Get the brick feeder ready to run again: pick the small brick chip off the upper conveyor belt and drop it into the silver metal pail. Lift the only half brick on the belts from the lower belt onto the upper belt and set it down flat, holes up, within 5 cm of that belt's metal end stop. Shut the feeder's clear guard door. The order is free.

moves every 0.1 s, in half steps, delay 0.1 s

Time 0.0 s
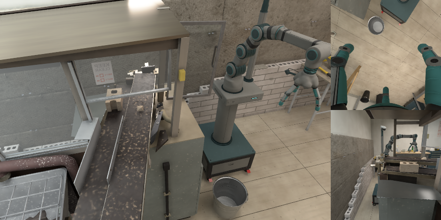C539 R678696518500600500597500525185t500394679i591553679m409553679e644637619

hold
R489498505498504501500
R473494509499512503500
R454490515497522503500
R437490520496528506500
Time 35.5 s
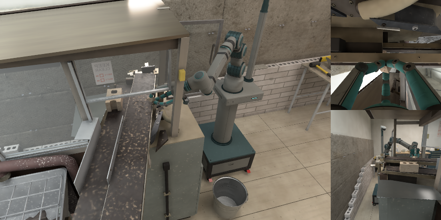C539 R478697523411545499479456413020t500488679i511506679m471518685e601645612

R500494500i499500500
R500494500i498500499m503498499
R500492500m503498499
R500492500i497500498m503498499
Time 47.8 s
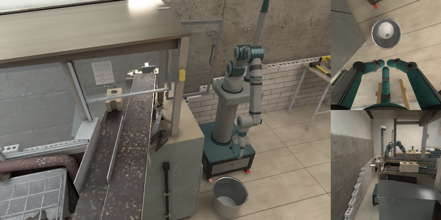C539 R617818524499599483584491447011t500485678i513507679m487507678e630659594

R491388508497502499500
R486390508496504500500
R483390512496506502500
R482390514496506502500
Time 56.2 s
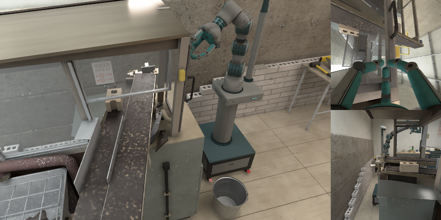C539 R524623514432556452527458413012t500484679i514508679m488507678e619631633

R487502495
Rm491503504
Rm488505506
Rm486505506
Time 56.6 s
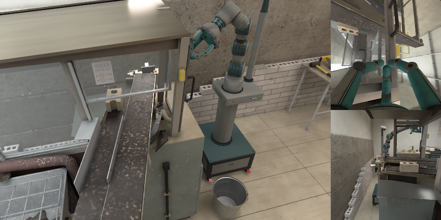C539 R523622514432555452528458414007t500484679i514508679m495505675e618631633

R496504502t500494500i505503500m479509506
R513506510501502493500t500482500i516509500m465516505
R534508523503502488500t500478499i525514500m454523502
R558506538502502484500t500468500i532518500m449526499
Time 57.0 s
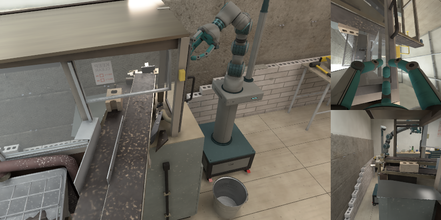C539 R524624514432556452527458413021t500477679i518511679m486510677e619631634

R571508550502504480500t500465500i534520500m440531491
R572518561502508475500t500459501i535520500m462521496
R563524571503512471500t500460500i534520500m477515501
R543524575499516468500t500460499i534520499m484511504
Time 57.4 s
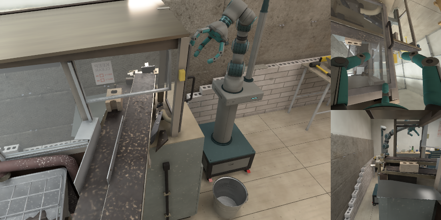C539 R538627524438564455518456412127t500434679i557533679m423542674e623629644

R522524573498518466500t500478500m491507504
R512524573499520468500t500487499
R508524575499522468500
R505524574500522470500
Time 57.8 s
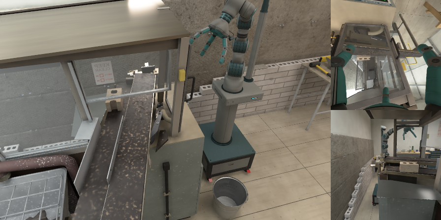C539 R545632541449576460496452412185t500397679i591553679m408553678e626628653

R505524572501524471500
R503524573501524471500
R500522576502526473500
R493520581501528476500
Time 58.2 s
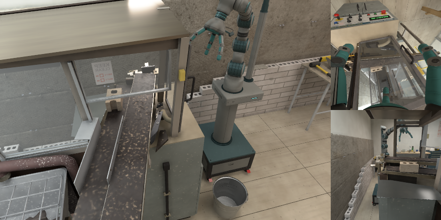C539 R547638557461586467471454416185t500394679i591553678m408553679e628628658

R486520584498530479500
R477518588494532485500
R470518589493532488500
R468516588492532491500
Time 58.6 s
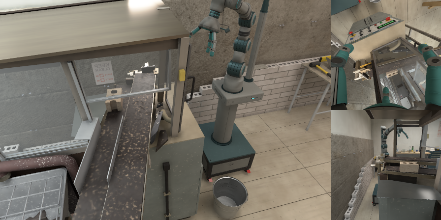C539 R544643575467590472446458427185t500394679i591553678m408553679e633629664

R468518588492534491500
R469516590492534491500
R468516588493534490500
R465516587492534491500
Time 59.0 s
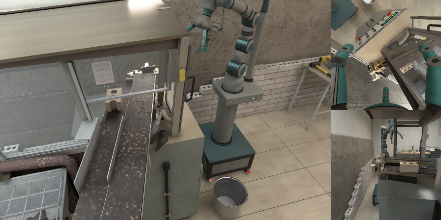C539 R537647595468591472427458446185t500394679i591553678m408553679e640630667

R463518586490532491500
R452514581489532494500
R440512573487532495500
R425510563484530498500
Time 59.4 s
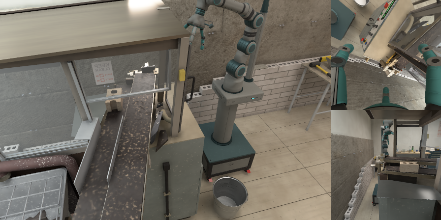C539 R528650614467590472414459470185t500394679i591553678m408553679e644631663

R412508555481528502500
R408508548479528502500
R406506545479528502500
R403508542477526503500
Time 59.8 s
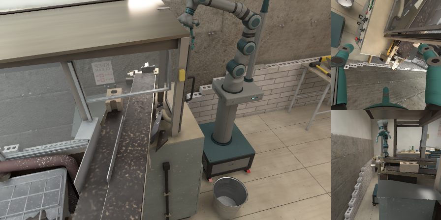C539 R510652626462586467409458496185t500394679i591553678m408553679e637629656

R400508536476524504500
R399510517476518504500
R398514496476512506500
R400516475477506508500
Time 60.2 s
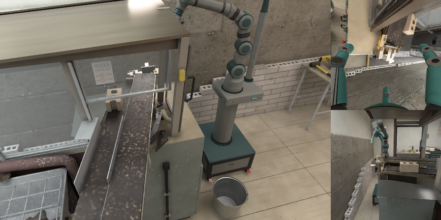C539 R488653633455579459411459519185t500394679i591553678m408553679e622629653

R405514460478502509500
R408516452478500509500
R409516450478498509500
R411516444479498507500
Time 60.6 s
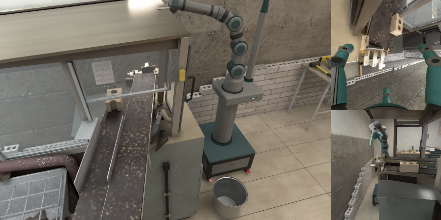C539 R467657626450569448413459528185t500394679i591553678m408553679e605631653

R415518438479496507500
R424520428482496508500
R433520420485496506500
R441520412487496505500
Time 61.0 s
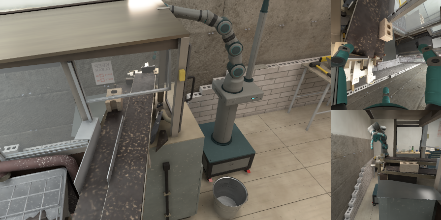C539 R448661613449559438414460532185t500394679i591553678m408553679e588637651

R445522408487496505500
R448520405487496505500
R449520406489496505500
R452518414491496504500
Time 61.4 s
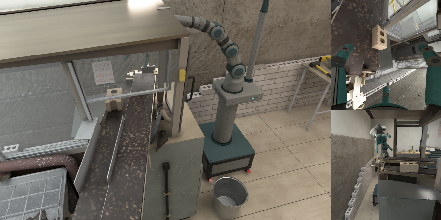C539 R435665594450552431414461533185t500394679i591553678m408553679e576644646

R457516420491496504500
R465514434491496504500
R475510452
R489502474497498503500
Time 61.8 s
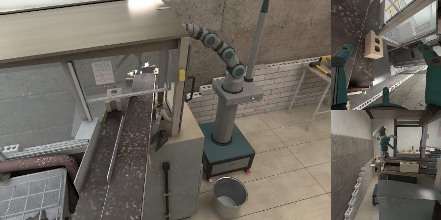C539 R425669577451547427414461533185t500394679i591553678m408553679e564654640

R498500490
R500500500498500501500
hold
R498502496
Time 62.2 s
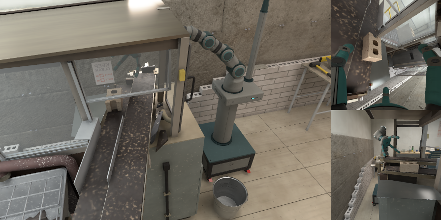C539 R424670574451546426414461533185t500394679i591553678m408553679e562656639

R493512483497500499500
R485522470494502501500
R478532459491502499500
R476534454491502499500
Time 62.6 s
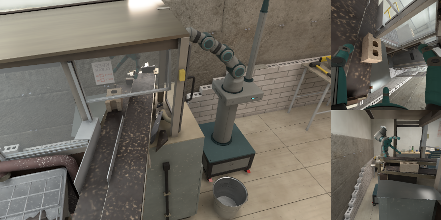C539 R422672571450544425414462534185t500394679i591553678m408553679e561658637

R475538452491502499500
R476532454489502500500e481524482
R481528465492502501500
R486522471494502501500
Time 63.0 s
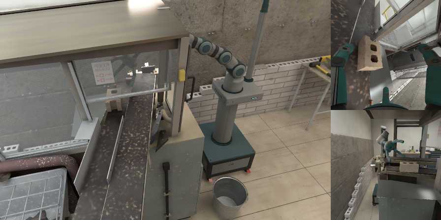C539 R417680560450539423414465538185t500394679i591553678m408553679e556664633

R488514477494502501500
R489518479
R490516481496500500500
R490512482496500500500
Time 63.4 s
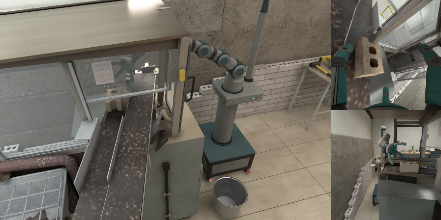C539 R414684555449536422415466540185t500394679i591553678m408553679e553669631

R493510490
hold
hold
hold
Rm502499499
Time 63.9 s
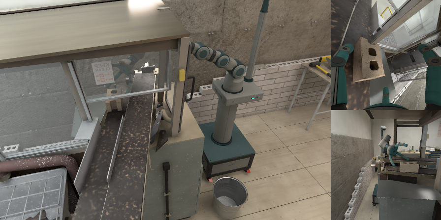C539 R412686552449535421415467541185t500394679i591553678m408553679e552671630

hold
Rm502499499
Rm505497500
Rm506496501
Rm507496501
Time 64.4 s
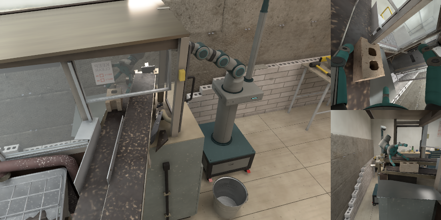C539 R412686552449535421415467541185t500394679i591553678m412551678e552671630

Rm507496500
Rm506496500
Rm504498500
Rm502499500
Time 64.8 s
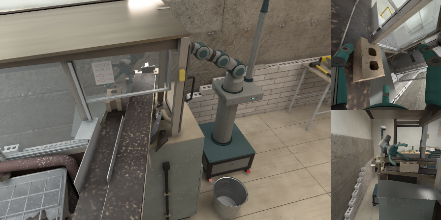C539 R412686552449535421415467541181t500395679i591553678m422545679e552671630

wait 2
R495508487498502501500
R487518475496502500500
R485524470494500501500
R485518474494500501500
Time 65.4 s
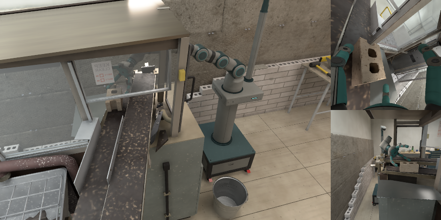C539 R411689549448534421415468542181t500395679i591553678m423545679e550674628

R487516475494502501500
R488518477494502501500
R490514481
R492512486497500499500
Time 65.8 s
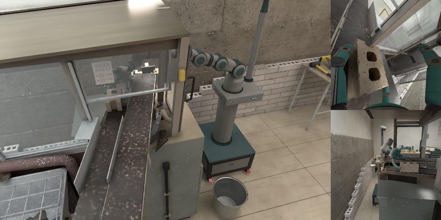C539 R408692544448530420415470544181t500395679i591553678m423545679e547682626

R497504493
hold
hold
R500498500
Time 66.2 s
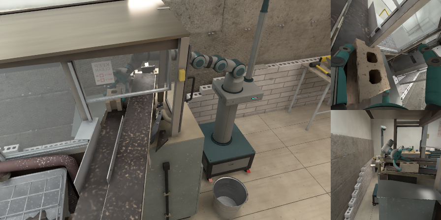C539 R407693542448530420415471544181t500395679i591553678m423545679e546686625

hold
Rt500513500i489493500m511494500
hold
Rt500509500i490494500m511494500
Rt500497501i490494500m511494500
Ri489494500m511493500
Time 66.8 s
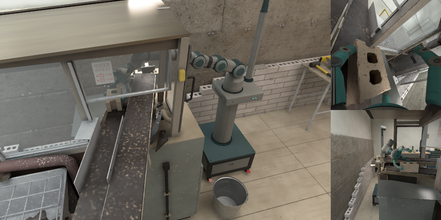C539 R407694542448530420415471544159t500401678i580546679m433539679e546686624

Ri490494500m500499500
Ri490494500
Ri490494500
Ri490494500
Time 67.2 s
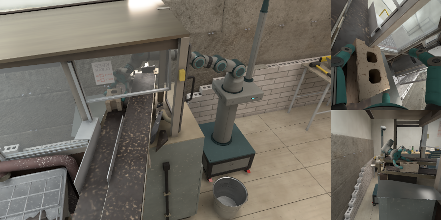C539 R407693542448530420415471544150t500397679i568539679m438536679e546686625

Ri490494500
Ri490494500
Ri490494500
Ri490494500
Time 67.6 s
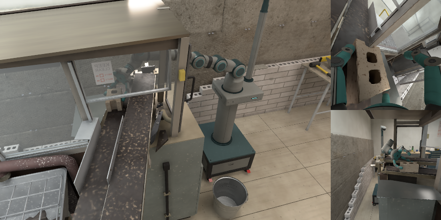C539 R407693542448530420415471544141t500397679i556532679m436537679e546686625

Rt500503500i494497500m501500500
Rt500522502i489494498m515491500
Rt500534502i477487492m530483496
Rt500533502i478487492m529483495
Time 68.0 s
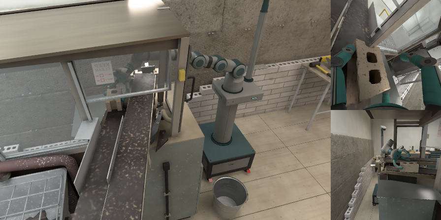C539 R407694542448530420415471544130t500400679i546526679m438536679e546686625

Rt500536500i477487491m531477492
Rt500539498i484491494m528476492
Rt500539497i487492496m525476492
Rt500538497i490494498m523477492
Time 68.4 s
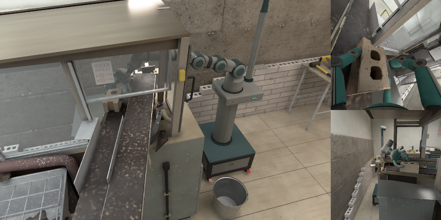C539 R408695542449530419415471543083t500418679i519511669m459530676e545687625

Rt500534496m521475491
R499492507501504497500t500532496i495498498m520474490
R501494517504506494500i497498498m521472489
R502496525507506491500t500532495i497498498m520471488
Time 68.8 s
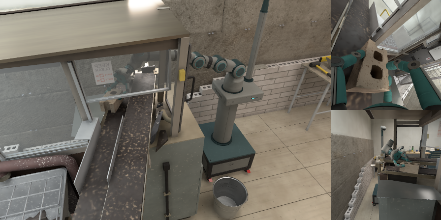C539 R407695542449531420415472544068t500426679i509505667m464530676e545687625

R504496529510506487500t500533496m520470488
R506500530512506486500
R506500530512506486500t500533495m517469488
R507500536512506486500
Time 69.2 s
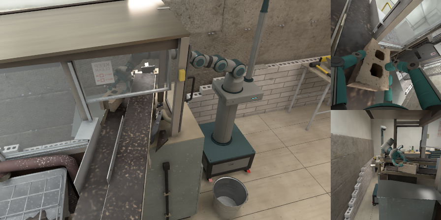C539 R408695546449539423414476545062t500429678i507504665m468530676e546684625

R510500544513502490500
R512498549516500491500m513467488
R513498551516500491500
R512496543513500495500t501533494m512467489
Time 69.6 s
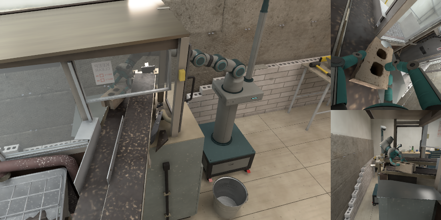C539 R410696553451549428413479545060t500430679i506503665m470530676e547683626

Rt501531495m511467489
R504498514506498498500
hold
R502498510502500499500t501531495m511466489
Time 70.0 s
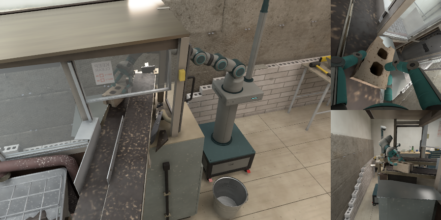C539 R412696557452554430413479543060t500430679i506503665m469529676e547681627

hold
hold
Rt501530495m510466489
R501500513504502498500
